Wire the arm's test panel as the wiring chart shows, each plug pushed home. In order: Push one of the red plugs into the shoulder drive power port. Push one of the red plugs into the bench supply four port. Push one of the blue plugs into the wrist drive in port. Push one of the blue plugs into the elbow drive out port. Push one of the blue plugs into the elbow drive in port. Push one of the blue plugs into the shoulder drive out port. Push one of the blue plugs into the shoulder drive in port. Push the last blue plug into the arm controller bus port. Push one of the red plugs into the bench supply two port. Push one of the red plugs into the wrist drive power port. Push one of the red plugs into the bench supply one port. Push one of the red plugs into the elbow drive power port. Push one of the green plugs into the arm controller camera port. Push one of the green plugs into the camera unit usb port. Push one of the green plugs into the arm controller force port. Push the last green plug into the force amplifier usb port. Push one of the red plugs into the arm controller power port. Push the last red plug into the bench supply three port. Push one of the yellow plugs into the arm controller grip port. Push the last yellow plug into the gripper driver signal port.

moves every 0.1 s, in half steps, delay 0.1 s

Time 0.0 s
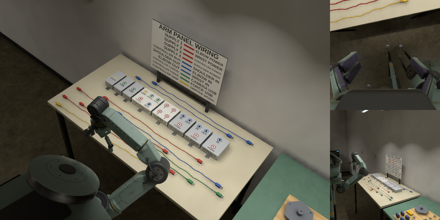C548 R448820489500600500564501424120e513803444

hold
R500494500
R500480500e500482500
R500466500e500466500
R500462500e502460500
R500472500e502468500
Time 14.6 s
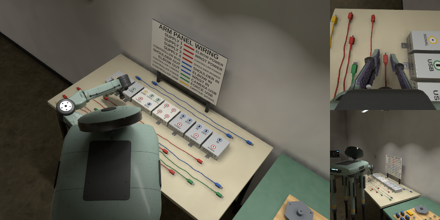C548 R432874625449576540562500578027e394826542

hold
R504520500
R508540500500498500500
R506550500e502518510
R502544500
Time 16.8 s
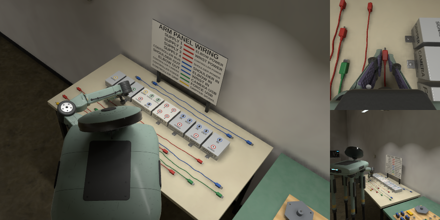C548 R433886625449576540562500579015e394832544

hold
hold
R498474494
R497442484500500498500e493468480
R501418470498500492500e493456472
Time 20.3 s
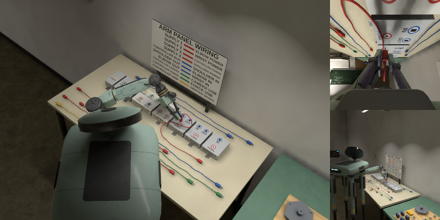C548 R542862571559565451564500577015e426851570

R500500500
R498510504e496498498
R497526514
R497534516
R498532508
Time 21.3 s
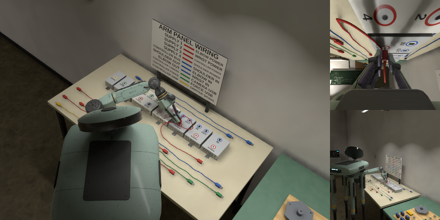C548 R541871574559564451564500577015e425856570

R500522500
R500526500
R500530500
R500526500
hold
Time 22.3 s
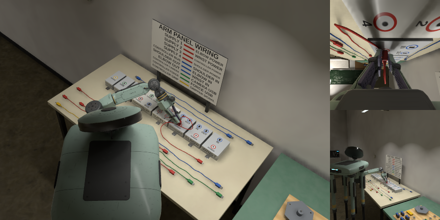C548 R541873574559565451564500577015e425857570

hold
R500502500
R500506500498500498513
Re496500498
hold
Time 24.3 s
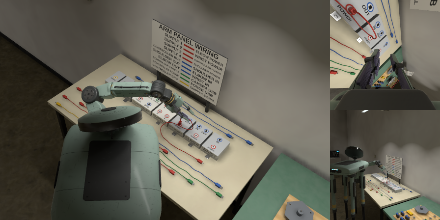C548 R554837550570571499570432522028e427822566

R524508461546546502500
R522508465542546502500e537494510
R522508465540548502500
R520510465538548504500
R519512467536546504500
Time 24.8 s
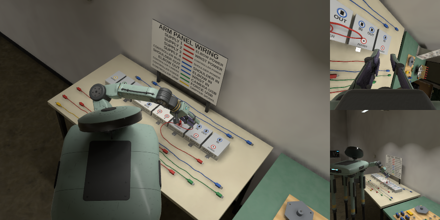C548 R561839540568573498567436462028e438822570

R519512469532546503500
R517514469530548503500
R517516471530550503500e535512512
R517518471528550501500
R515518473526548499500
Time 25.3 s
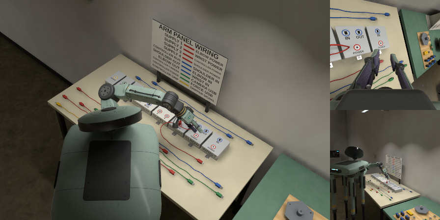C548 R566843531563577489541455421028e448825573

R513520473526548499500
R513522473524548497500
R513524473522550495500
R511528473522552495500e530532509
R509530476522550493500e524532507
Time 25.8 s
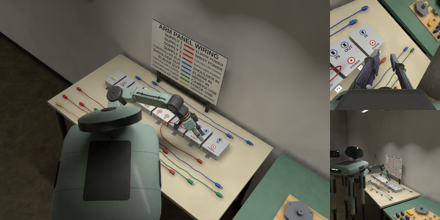C548 R569850524558578478497475403028e458834576

R509536476522550489500e522542507
R507542476520550489500
R505546478519552487500
R503552480517548485500
R503562484514536489500
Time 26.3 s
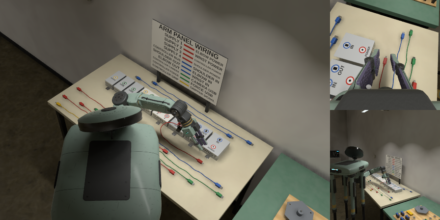C548 R571862518554577465451495413028e463848578

R501562488508520494500e496540500
R500556492504510496500
R498544498
R500526500
hold
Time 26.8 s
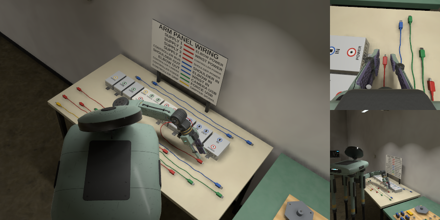C548 R571875516553576463442500418028e462857577

hold
hold
R496520502500504500500
R492538504500510500500
R492544504
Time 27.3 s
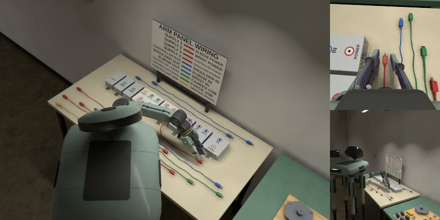C548 R570879516552576461439500421028e461860577

R496540504500504502500
R500532502e492512500
R500522500
R500510500500500500500
hold
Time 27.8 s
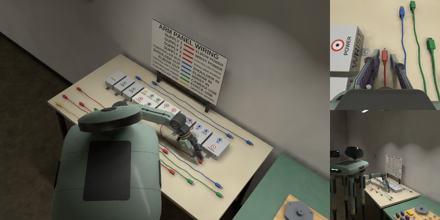C548 R570886517550577460438500422028e460864577

hold
R500504500500500500472
hold
hold
hold
hold
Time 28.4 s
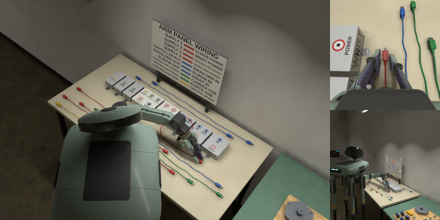C548 R570886517551576460438501422016e459864577

hold
hold
hold
R498472498
R494440498498498502500
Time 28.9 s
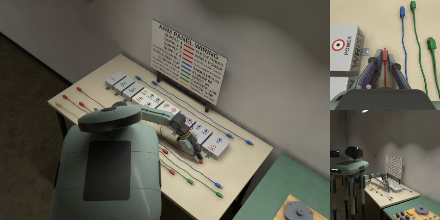C548 R570886517551577460438500422015e460863577

R490416504498484506500e504434506
R486408511495470512500e498414506
R483410517493460514500
R479420523493452514500
R475432527493450512500
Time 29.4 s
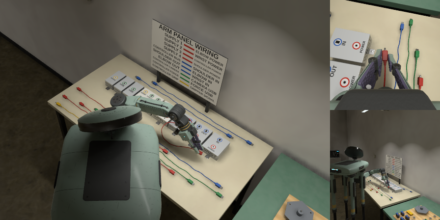C548 R566863520552580470459493409015e458843577

R473442531490450508500
R474452535488450507500e453446488
R472458539486448505500
R470462541484448503500
R468468542480450501500
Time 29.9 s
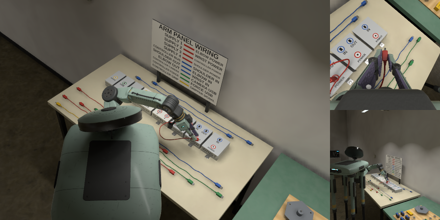C548 R559848529557581488507481402015e446829574

R468474545474448501500
R468476547470448501500e445488482
R468478549464448500500e443494481
R468482551460448500500
R468488551456450502500
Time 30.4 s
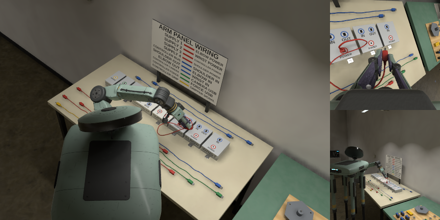C548 R550842542561579494551456427015e431828569

R468490553450450504500
R466492556444448507500
R467496558442450509500e465512488
R467500558440452511500e469510487
R467502558437452513500e475510489
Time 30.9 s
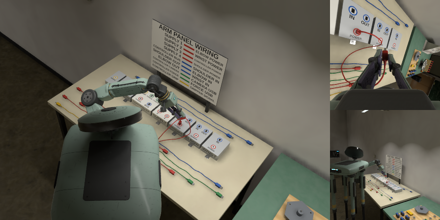C548 R541839557561578484576437486015e421832566

R467506560437454517500e482510493
R467510562437456519500e488512497
R465518564435456521500e490510496
R465528566435456523500e494508498
R467540566439458525500e496514500
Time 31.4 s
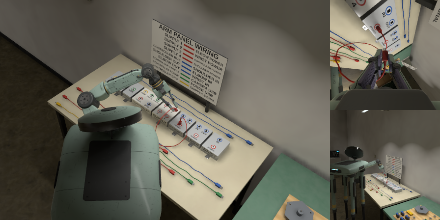C548 R531842574560571463576464554015e418835565

R467554564443462525500e500520504
R474562549461476516500e498528504
R485562533482490507500e498532504
R493556518494498504500e496526500
R498544510
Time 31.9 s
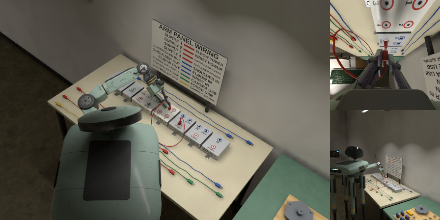C548 R525858587559564451564500577015e417842566

R500524504
hold
hold
hold
hold
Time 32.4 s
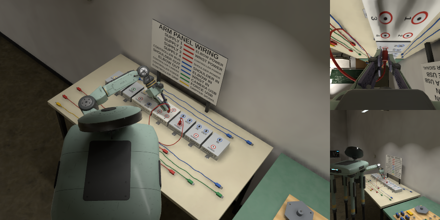C548 R524862588559564451564500577015e417844566

hold
R498502502
R494518506
R488532511
R490532508
R496526502
R500522500
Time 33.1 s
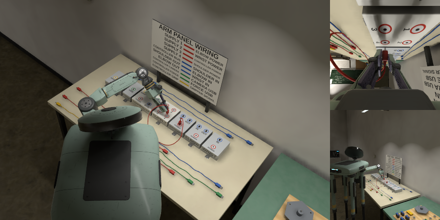C548 R523868589559564451564500577015e416848565

R500518500
R500516500
R500514500
R502518500
R502522500
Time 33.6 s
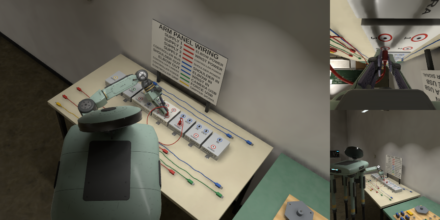C548 R523872589559564451564500577015e416850565

R502526500
R502530500e496500498
Re496498498
hold
hold
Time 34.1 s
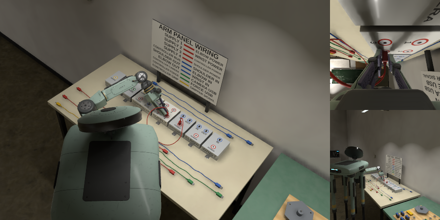C548 R523874589560563451564499577015e416851565

R502522500
R502524500
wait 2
R502510500
R502500500
R500496500
hold
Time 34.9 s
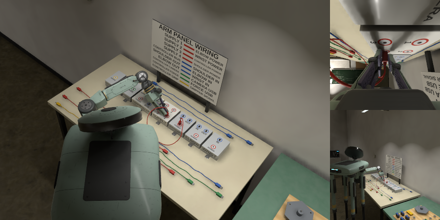C548 R523874589559564451564500577015e416850565

hold
R500502500
R500506500500500500513
hold
hold
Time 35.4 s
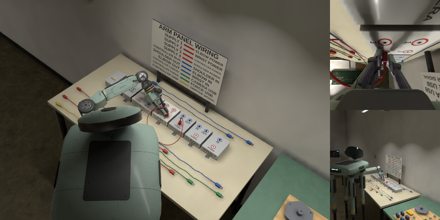C548 R523874590559564451564500577021e416850565

R500506498500500500500
R498500500
R490474506
R481442517
R471416525e504454500
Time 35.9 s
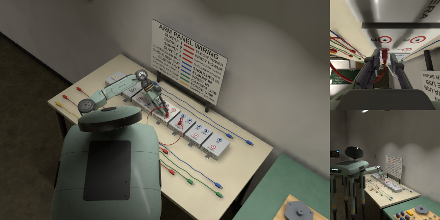C548 R521868591559564451564500577028e416848565

R468408536e508446500
R462404550504500502500
R459406562510500508500
R455418578519498519500
R454432590529498529500e564406505
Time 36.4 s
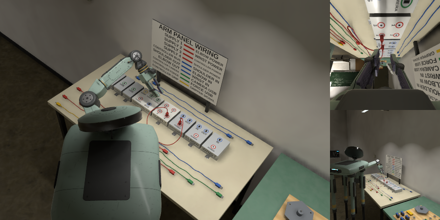C548 R510843606555572457563498577028e423830566

R454450598536498536500e578406502
R455466606540498544500e590418500
R457484608544496548500e590434500
R457498608546496552500e584450498
R457512608546496554500e576466499
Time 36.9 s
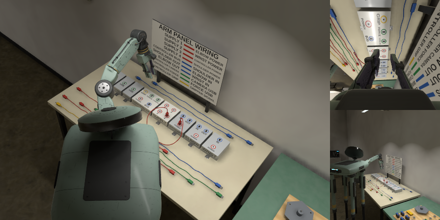C548 R498835634521597489563495577028e446811567

R461522606547496556500
R461536608547496558500
R463550604547496556500
R464568598544498552500
R468582588538498548500
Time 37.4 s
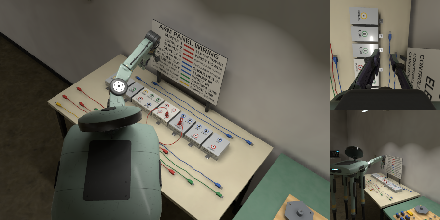C548 R487846661473592528563495577028e459812569

R475590571532500541500
R486590551525500529500
R489584533517500517500
R493574520508502508500
R494562510
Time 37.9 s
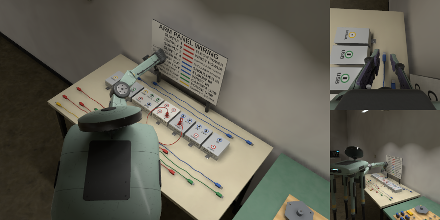C548 R483868674453577543564496577028e460823573

R498548504
R500526502
hold
R500502500
hold
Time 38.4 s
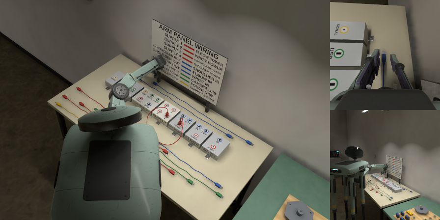C548 R483874674453577544564495577028e458826574

R500504500
R498520500
R494538500
R494544500
R496540500e496512502
R500530500e500508502
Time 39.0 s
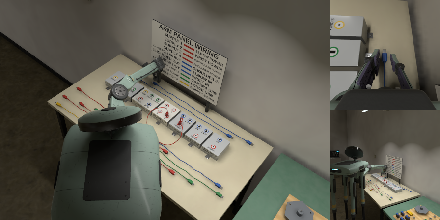C548 R482882674453577544564495577028e457829575

R502520500e500506502
R500510500
R500504500
R500502500500500500472
hold
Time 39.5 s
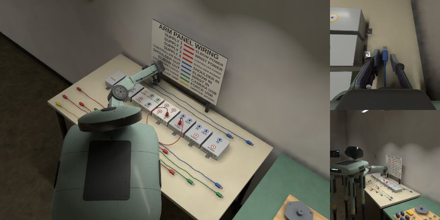C548 R482886674453577544564495577028e457830575

hold
R500502502
hold
hold
hold
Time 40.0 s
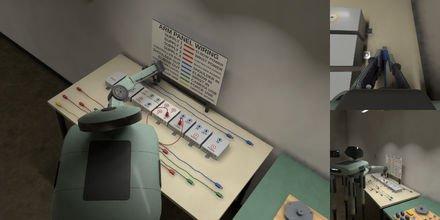C548 R482886674453577544564495577015e457830575

hold
R504472498
R508440492
R519418477
R532414464498500496500e505450486
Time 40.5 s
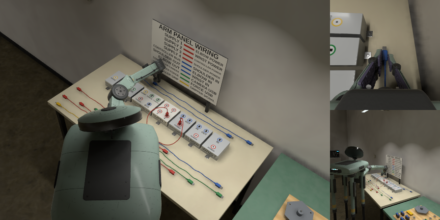C548 R483877673453577544564495577015e457825574

R548414448492500490500e509446484
R561418435485500485500e509452482
R569430427483500483500e509460482
R574440421483500479500e511466487
R576450416479500477500e509474488
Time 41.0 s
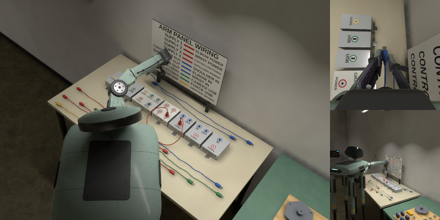C548 R498856657463585537564495577015e458813569

R578456414477500475500e512480491
R578462416477500473500e510486494
R578468416477500471500e508492496
R580472412475500469500e508496498
R582476410473500469500e508500500
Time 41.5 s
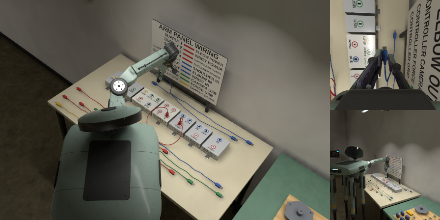C548 R519845634486597519563494577015e460809567

R580480412473500469500e506506506
R582484412473500469500e502512508
R582488412472500467500e500516510
R582490412472500467500e501522512
R580492412473500469500e499528512
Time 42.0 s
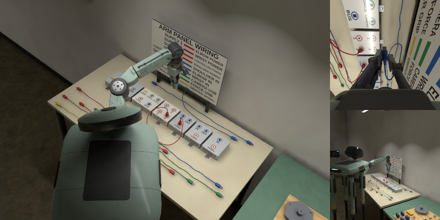C548 R541840610514599495562495579015e460812569

R584496410470500467500e501534516
R582500412473502469500e501536516
R584502410473502469500e503540516
R584504410475500471500e507542516
R584508410475500473500e511548516
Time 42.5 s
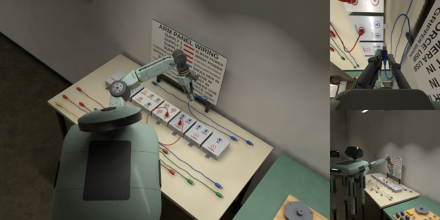C548 R563839586539588472561497579015e461821573

R584514410477500473500e515550515
R584520410479500475500e519550513
R582528412481500477500e527550513
R582534412481500481500e533552511
R573542423485500485500e532544507
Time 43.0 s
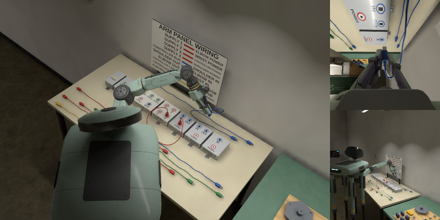C548 R585844562556571457561499579015e468833576

R561550435491500488500
R546556450
R533556466
R519554481
R510544490
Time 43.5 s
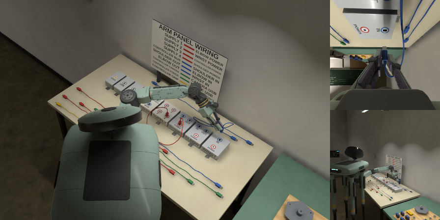C548 R599858548561565454561500579015e474841576

R504526496
hold
hold
hold
R494514506498500498500
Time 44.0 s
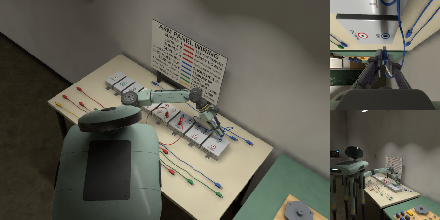C548 R599862547561564454561500579015e474843577

R490526510496500496500
R492528508e484516503
R498522504e494508500
R500518500
R500516500
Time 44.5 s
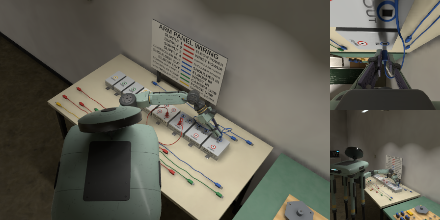C548 R598869549562563452561500579015e471848577

R500516500
R500518500
R500522500
R500526500
R500526498
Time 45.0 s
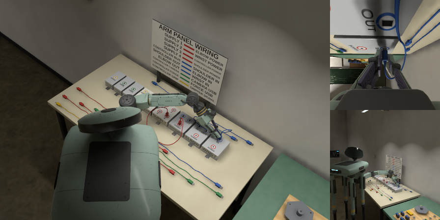C548 R598872549563562452561500579015e471851577

R500530498
hold
R500520500
R500520500
hold
R500518500
R500508500
